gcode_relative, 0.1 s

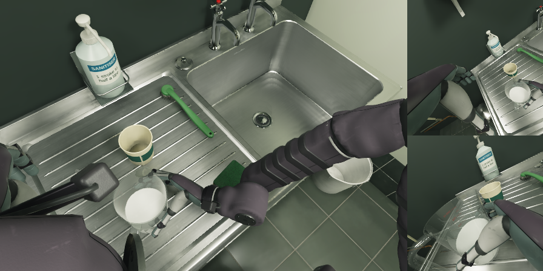R 547 59 956, 22 87 -44, 97 -24 1, 111, tips 15 -21 139, 21 106 140, 4 105 141, -13 104 136, -27 104 121. L 501 168 1295, 0 0 -100, -100 0 0, 114, tips 15 24 137, 21 -109 141, 4 -109 141, -13 -110 136, -28 -111 118. Camera 328 83 1615, 39 -34 -86, -62 -79 3

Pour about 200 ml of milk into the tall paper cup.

T1 G91 G1 X0.5 Y0.0 Z8.5 A0.0 B0.0 C0.8 S96.0
T2 G91 G1 X0.3 Y0.0 Z-0.1
